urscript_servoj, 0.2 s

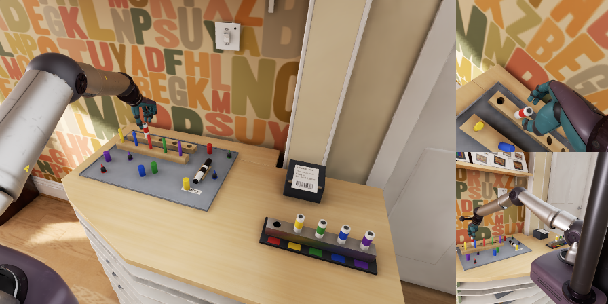R joints -13 72 10 42 -27 31 26, 796 222 98, 0 0 -100, 99 12 0, 38, tips 15 20 125, 23 73 125, 7 74 125, -10 40 66, -21 39 60. Torso joints 704. Base. Camera 18 -400 643, 76 26 -59, 32 -95 0
servoj([-0.2338, 1.2578, 0.1825, 0.7356, -0.4780, 0.5478, 0.4509])
rq_move(154)
set_thumb([0.015, 0.020, 0.125])
set_index([0.023, 0.073, 0.125])
set_middle([0.007, 0.074, 0.125])
set_ring([-0.010, 0.040, 0.066])
set_little([-0.021, 0.039, 0.060])
set_torso([0.704])
set_base([0.000, 0.000, 0.0000])

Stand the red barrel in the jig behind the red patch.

servoj([-0.2371, 1.2824, 0.1746, 0.7269, -0.4795, 0.5297, 0.4572])
rq_move(153)
set_thumb([0.015, 0.020, 0.124])
set_index([0.024, 0.074, 0.125])
set_middle([0.006, 0.074, 0.125])
set_little([-0.021, 0.039, 0.059])
